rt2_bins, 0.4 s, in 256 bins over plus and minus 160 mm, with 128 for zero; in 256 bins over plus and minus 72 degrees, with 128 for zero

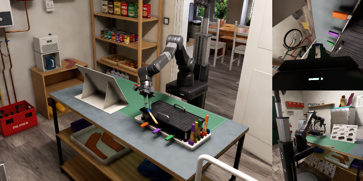R 842 288 186, 45 55 -70, -84 -2 -55, 15. Base. Camera 1823 1180 875, -64 -65 -40, -71 70 1

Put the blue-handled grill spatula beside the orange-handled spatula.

0 88 192 162 88 114 159 255 128 128 128
